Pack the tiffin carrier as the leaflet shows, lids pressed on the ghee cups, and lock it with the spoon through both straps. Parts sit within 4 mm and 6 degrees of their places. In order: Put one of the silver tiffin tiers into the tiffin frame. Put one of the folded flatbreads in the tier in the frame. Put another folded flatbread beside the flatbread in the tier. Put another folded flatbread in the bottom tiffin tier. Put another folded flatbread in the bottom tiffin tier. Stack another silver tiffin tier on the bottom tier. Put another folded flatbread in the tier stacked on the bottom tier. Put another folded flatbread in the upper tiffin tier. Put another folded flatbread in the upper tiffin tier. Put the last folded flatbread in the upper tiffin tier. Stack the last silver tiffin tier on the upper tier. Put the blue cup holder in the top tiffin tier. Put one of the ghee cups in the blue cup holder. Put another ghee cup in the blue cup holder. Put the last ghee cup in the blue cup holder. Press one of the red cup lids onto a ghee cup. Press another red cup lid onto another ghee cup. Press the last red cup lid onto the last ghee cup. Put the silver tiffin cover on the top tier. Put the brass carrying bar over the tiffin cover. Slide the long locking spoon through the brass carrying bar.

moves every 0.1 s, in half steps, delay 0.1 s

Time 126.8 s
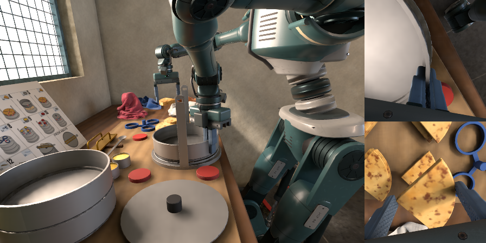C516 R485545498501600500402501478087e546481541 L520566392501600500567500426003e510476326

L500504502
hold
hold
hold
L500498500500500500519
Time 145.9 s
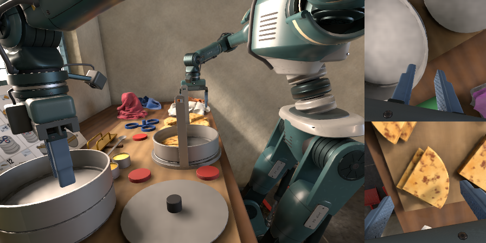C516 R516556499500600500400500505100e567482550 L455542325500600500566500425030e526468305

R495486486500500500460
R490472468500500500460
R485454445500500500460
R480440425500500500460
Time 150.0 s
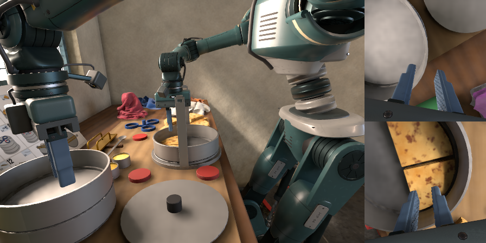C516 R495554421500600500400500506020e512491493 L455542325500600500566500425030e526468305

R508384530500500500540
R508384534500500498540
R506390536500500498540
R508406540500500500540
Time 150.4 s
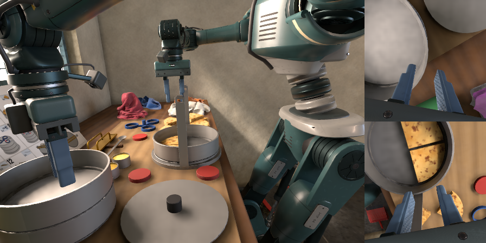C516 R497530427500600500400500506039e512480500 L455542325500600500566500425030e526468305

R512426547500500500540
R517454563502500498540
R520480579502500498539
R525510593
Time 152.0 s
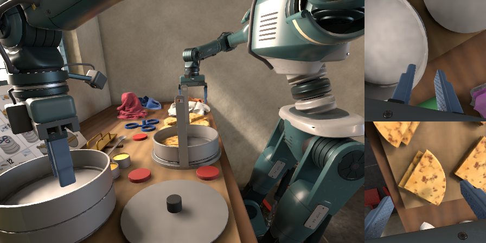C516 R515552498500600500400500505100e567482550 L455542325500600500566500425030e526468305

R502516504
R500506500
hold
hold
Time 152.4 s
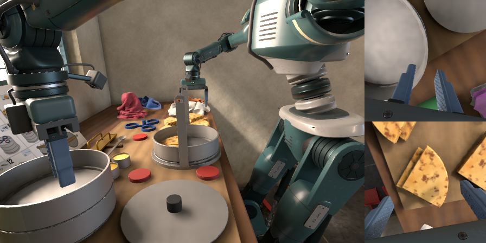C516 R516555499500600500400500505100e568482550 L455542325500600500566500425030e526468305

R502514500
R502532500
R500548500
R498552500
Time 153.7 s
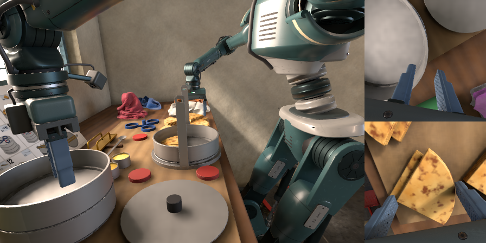C516 R515566499500600500400500504087e565486549 L455542325500600500566500425030e526468305

R454468468500476502500
R429464452500464502500
R413464438500454502500
R408466429500446502500
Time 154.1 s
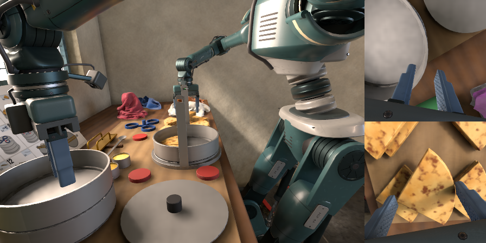C516 R504559491500600500401500484087e556486546 L455542325500600500566500425030e526468305

R412466422500442502500
R424466422498440502500
R436466427498444502500
R455474444498456502500
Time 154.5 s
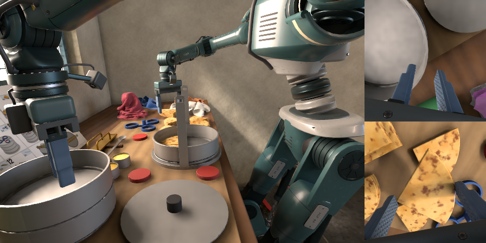C516 R486552475499600499417499444087e537486534 L455542325500600500566500425030e526468305

R472482459500472502500e466490468
R487492481500486502500e485490487
hold
R500500500
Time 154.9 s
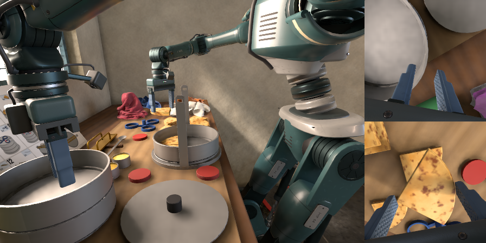C516 R481549468498600499429498430087e529485527 L455542325500600500566500425030e526468305

hold
R500498496
R493492484500494500500
R484486467500484500500
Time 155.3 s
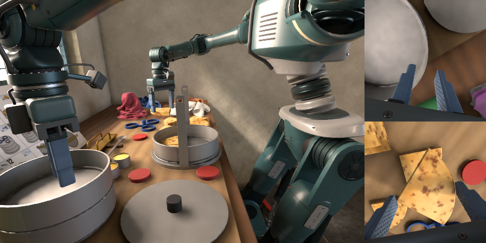C516 R481549467498600499429498430087e529485527 L455542325500600500566500425030e526468305

R475478439500470500500
R471472411498456500500
R485470393498442500500
R506470386498432502500
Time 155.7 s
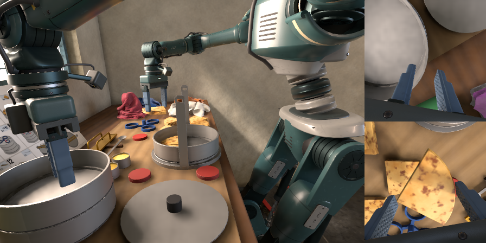C516 R476544453499600497449497414087e521484517 L455542325500600500566500425030e526468305

R534472388498428502500
R559474391496426500500
R579478402496426500500
R590482411498426500500
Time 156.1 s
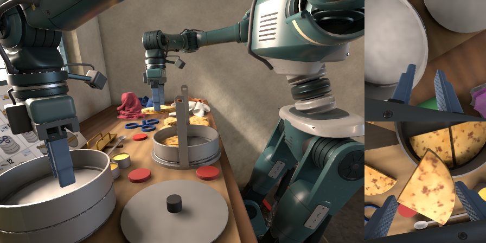C516 R485538429500600495500495400087e513482503 L455542325500600500566500425030e526468305

R592500417498430498500
R588520419498434498500
R574542426498442498500
R555556439498452498500
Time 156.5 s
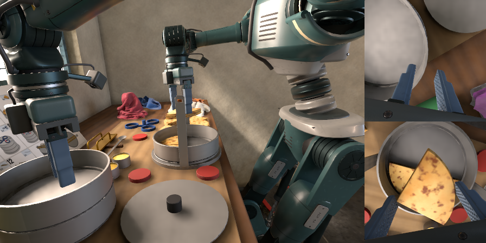C516 R503540412503600495549494413087e510483491 L455542325500600500566500425030e526468305

R532556460498468500500
R517546479500482500500
R506528492
R500516498
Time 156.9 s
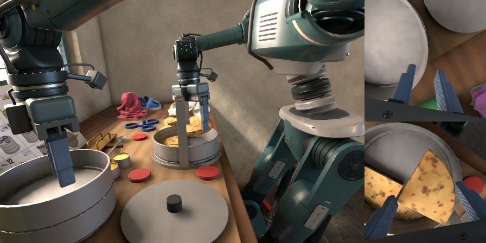C516 R510551404504600496566494425087e509489482 L455542325500600500566500425030e526468305

hold
hold
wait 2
R502508502
R504520500
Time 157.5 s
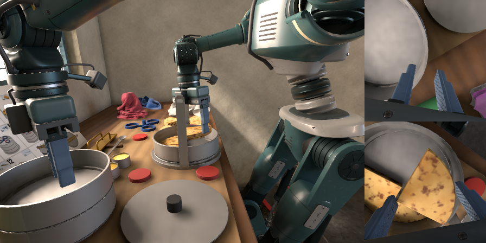C516 R509552404504600495566494425087e509490481 L455542325500600500566500425030e526468305

R504534500
R504542498498498500500
R502540498
R502532498
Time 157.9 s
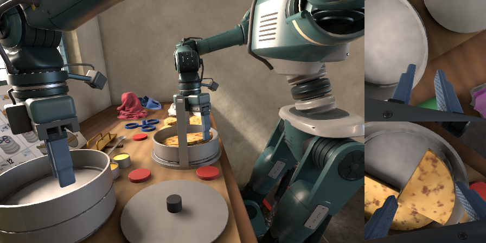C516 R510558404504600495566494425087e510493481 L455542325500600500566500425030e526468305

R502522500
R502514500
hold
R500500500500500500514
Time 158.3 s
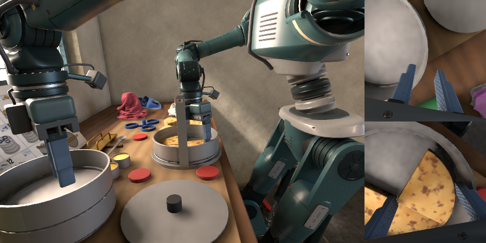C516 R511564404504600495567493426087e511496481 L455542325500600500566500425030e526468305

R500500500500500500504
R498500502502500500500
R489498515506500506500
R477494525512500509500
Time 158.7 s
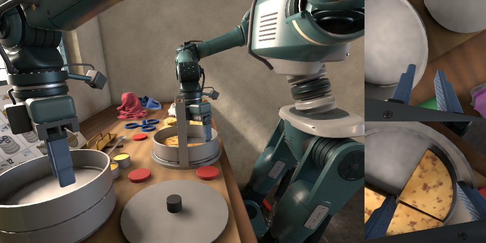C516 R511564404504600495567494426091e511496481 L455542325500600500566500425030e526468305

R473498527513500511500
R479504521510500509500
R489510513506500506500
R496510504
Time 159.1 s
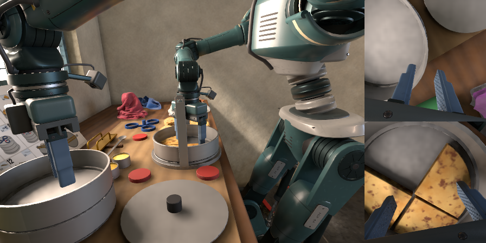C516 R506564409497600503567504426091e510493481 L455542325500600500566500425030e526468305

R502508496
R502506494
R504506492
R504504494
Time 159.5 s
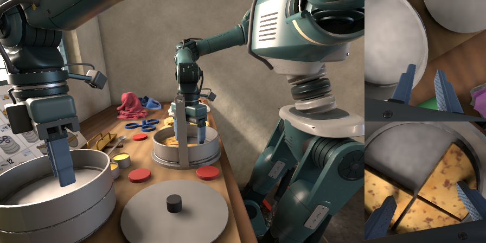C516 R506565409496600504567505426091e510493480 L455542325500600500566500425030e526468305

R502500496
R502492500
R506474504500506500500
R516454509500512500500
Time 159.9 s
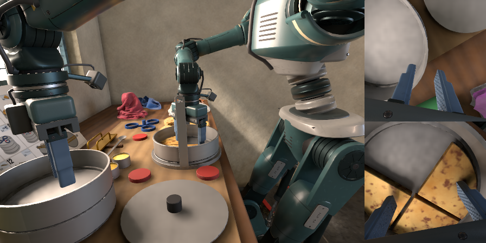C516 R506564408496600504567505426091e510493479 L455542325500600500566500425030e526468305

R537444520500526500500
R558444533500542500509
R573460550500562500500
R577478564498576498500
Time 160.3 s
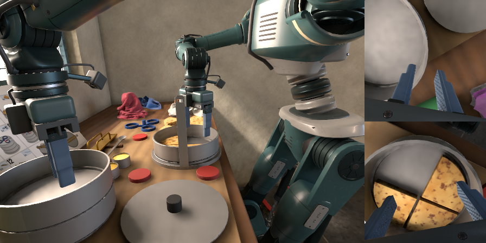C516 R513554412497600504552505415093e510489484 L455542325500600500566500425030e526468305

R572492572498582498500
R560500575498586498500
R544504578498586498500
R528506583498586500500
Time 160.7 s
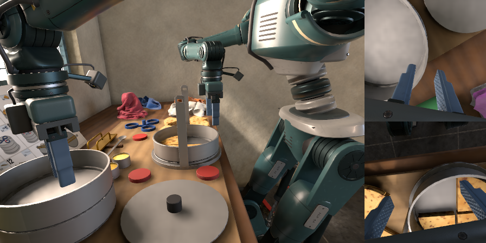C516 R528551427500600503496503400100e513491498 L455542325500600501566500425030e526468305

R508506586500586500500
R494504588500588500500
R475502593498586500500
R459502594498584502500
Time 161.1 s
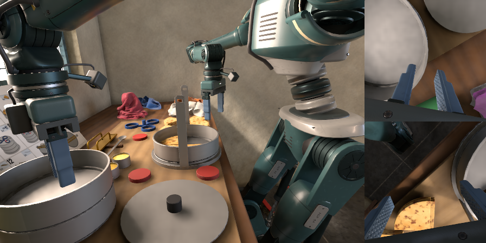C516 R531552445501600502437502422100e524493518 L455542325500600501566500425030e526468305

R449504591500576502500
R450508579500566500500
R463512554500546500500
R475514529500524502500
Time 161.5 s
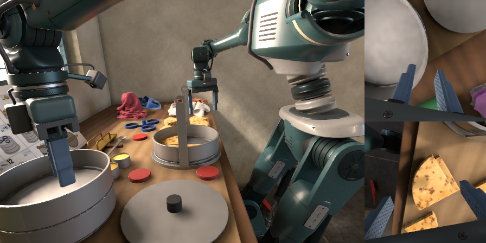C516 R521553463501600500405501468100e540490536 L455542325500600500566500425030e526468305

R487512513500510502500
R496510504
hold
R500502498
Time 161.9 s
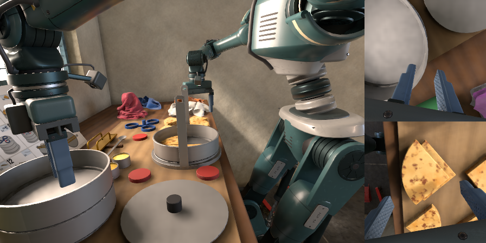C516 R518555467500600500402500480100e543491538 L455542325500600500566500425030e526468305

hold
hold
R498516498
R496532498
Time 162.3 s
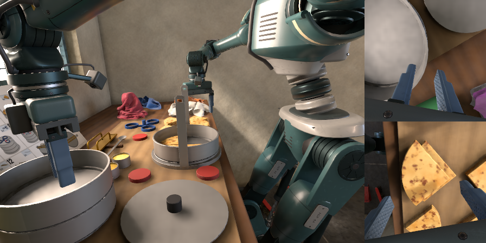C516 R518555467500600500402500479100e543491538 L455542325500600500566500425030e526468305

R498544500
R500548500
R500538500e496510492
R500520500
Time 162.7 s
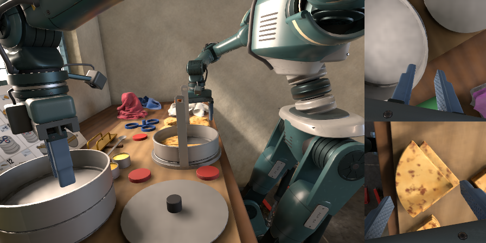C516 R518565467500600500402500479100e543494537 L455542325500600500566500425030e526468305

R498506500
hold
hold
R500500500500500500481
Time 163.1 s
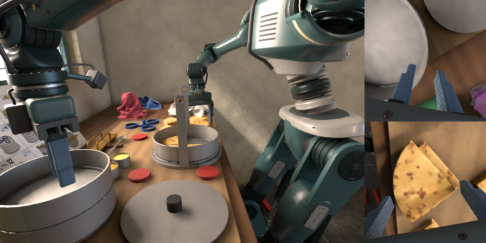C516 R517566467500600500402500479100e542495536 L455542325500600500566500425030e526468305

hold
hold
hold
hold
R500494500
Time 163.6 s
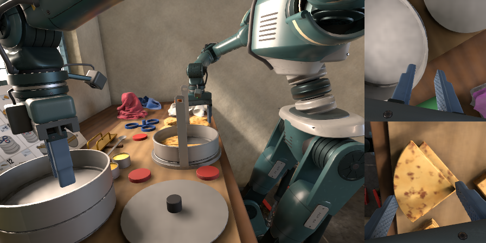C516 R517566467500600500402500479087e542495536 L455542325500600500566500425030e526468305

R500486498500498500490
R500464494
R501444490502496498500
R499428482502492498500
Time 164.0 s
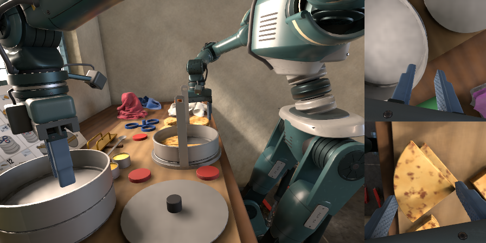C516 R517561466500600500402500478087e542494536 L455542325500600500566500425030e526468305

R497424478500490500500
R497436484
R500456492500496498500
R500478498
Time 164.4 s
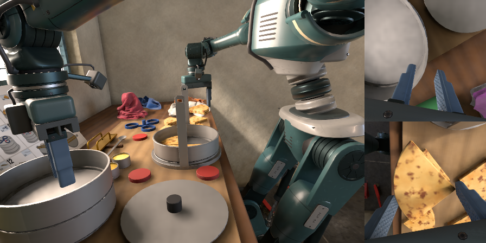C516 R517547463500600500404500473087e538488535 L455542325500600500566500425030e526468305

hold
hold
hold
R502484494500498500500 L500514502
R505464486500494500500 L500530502
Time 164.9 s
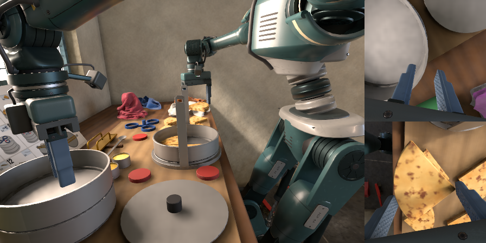C516 R517545463501600500404501472087e538487535 L455542325500600500566500425030e526468305

R511432473500490500500 L500546500
R516406465500488500500 L500554498
R518388459502484498500e456442464 L500554498
R516388451502480498500 L500546498
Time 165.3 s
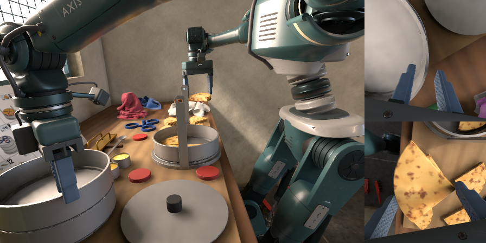C516 R519532458501600500406501466087e533482531 L455551325500600500566500425030e524472306

R511412435502472496500 L500530500
R508444417502462496500 L500516500500500500470
R493472404502456496500 L498504500
R477490401502454496500e449472400
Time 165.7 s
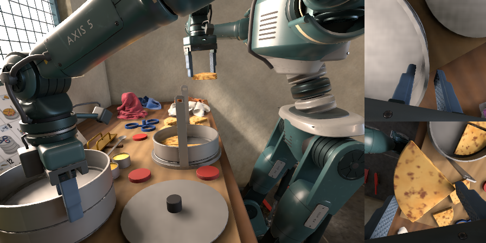C516 R522513444503600502415504448087e521471517 L455557325500600500566500425025e523475307

R463502412502458496500e464468414 Le500496504
R458506428500464498500e476478427
R459518446500472500500e481504445 L500498500
R464534460500478500500e486520459
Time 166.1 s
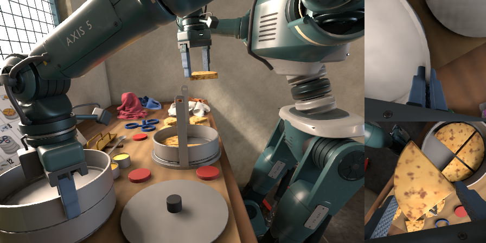C516 R515513426505600505435507424087e512466498 L455558325500600500566500425003e523474308

R473552477500486500500
R484568491
R492582496500498502500 L500494500
R496594498 L500486502
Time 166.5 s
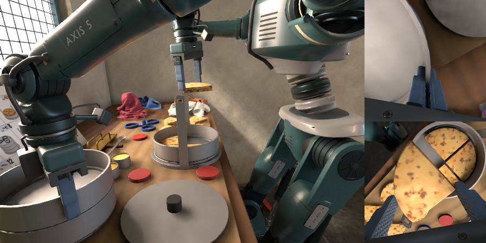C516 R510523420504600506444508418087e510472492 L455558325500600500566500425003e523474308

R500602498500498500500 L502476504
R502602498 L506464510
R502580498 L517448521
R500554500 L528436533
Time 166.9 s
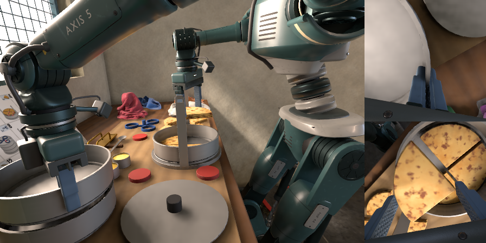C516 R509544419504600507445508417087e510483491 L456553325501600500566499425003e524472307

R498530502 L536430540
R498514502 L540434544
L534450536
R500502500 L523470525
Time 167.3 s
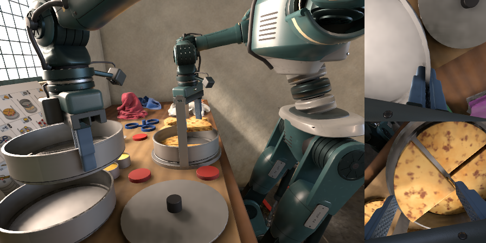C516 R509552420504600506445508417087e511487491 L463540333500600500566500425003e529466303

L513486513
hold
hold
hold
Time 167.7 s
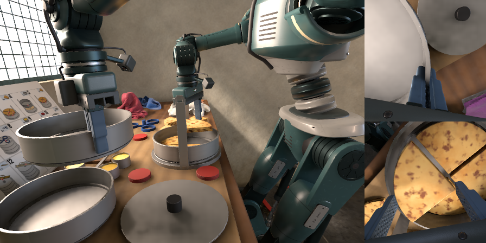C516 R509552420504600506445508417087e511487491 L466536337501600500566500425003e530464301

hold
hold
R502498502
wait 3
R500510500
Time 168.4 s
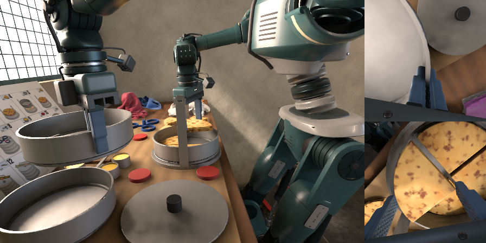C516 R509552420504600506445508417087e511487491 L466536337501600500566500425003e530464302

R500520502
R502534504
R502540506
R502538506
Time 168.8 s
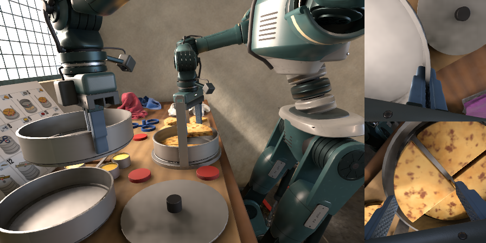C516 R509558420504600507445508417087e511489491 L466536337501600500566500425003e530464302

R500530504
R500520500
R500512498
hold
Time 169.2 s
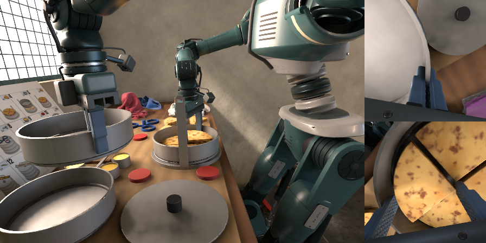C516 R509563421504600506445508417087e512493491 L466536337501600500566500425003e530464302

R500502500500500500514
R502500500500500500504
R500498496498500500500
R499496478492500504500
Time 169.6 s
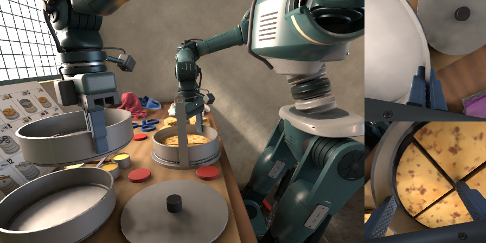C516 R509564421504600506445508417091e512493491 L466536337501600500566500425003e530464302

R496494458486500509500
R498496454487500511500
R496502462488500509500 L500498500502500502500
R499510478492500504500
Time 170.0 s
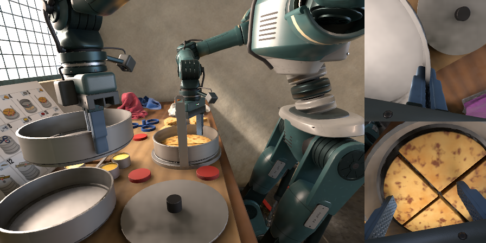C516 R509563413498600498444497417091e511494488 L466536337501600500566500425003e530464302

R500514492
R500510502
R502504504
hold
R502504506
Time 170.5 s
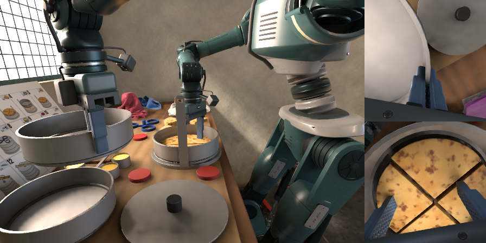C516 R509565411497600496445495417091e512495487 L466536337500600500566500425003e531464301

R502500506
R500492504
R490472504
R480452505500502500500
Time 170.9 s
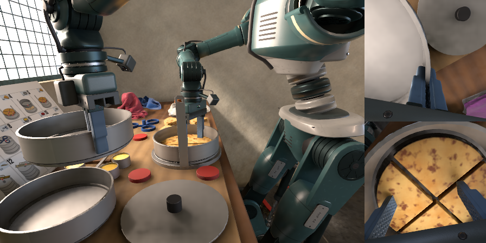C516 R509564412497600496444495417091e512495488 L466536337500600500566500425003e531464301

R464432508500504500500
R449418513500506500509
R435412517500510500500
R427416526500512500500
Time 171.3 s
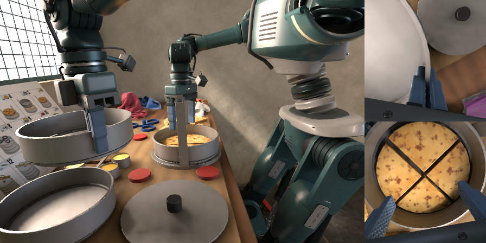C516 R500548414497600496442495419099e511488490 L466536337500600500566500425003e531464301

R420444542502514500500
R417476558502518498500
R424504576502522498500
R437518591500526500500
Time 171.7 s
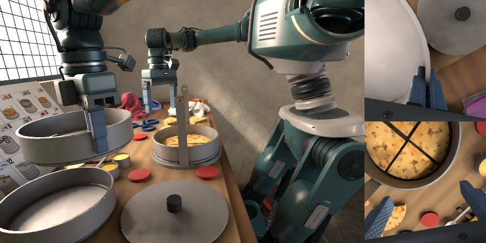C516 R483539424498600497432496426100e511481495 L466536337500600500566500425003e531464301

R461526606502528500500
R486528617502530500500
R510528622502530498500
R528528623502528498500
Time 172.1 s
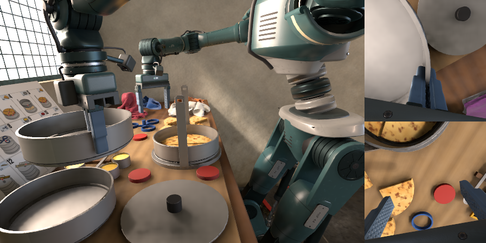C516 R477544447498600498418497442100e516482509 L466536337500600500566500425003e531464301

R538528620502526498500
R542528620502526498500
R540528620502528498500
R536526618500528498500
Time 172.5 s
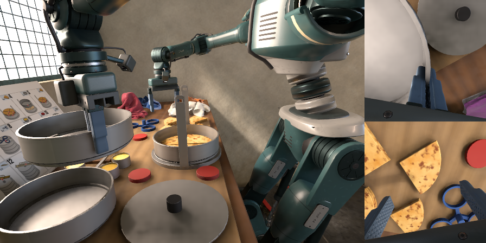C516 R484550473499600500409499459100e530484528 L466536337500600500566500425003e531464301

R526524609500526498500e569492555
R513522595502522498500 Le498494502
R506524570502516498500
R502526542500510498500
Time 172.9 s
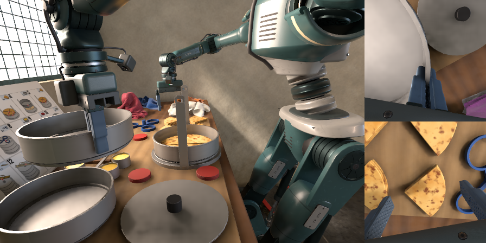C516 R489555494500600500403500477100e545483540 L466536337500600500566500425003e531464301

R501520518
R500512506
hold
R500502500
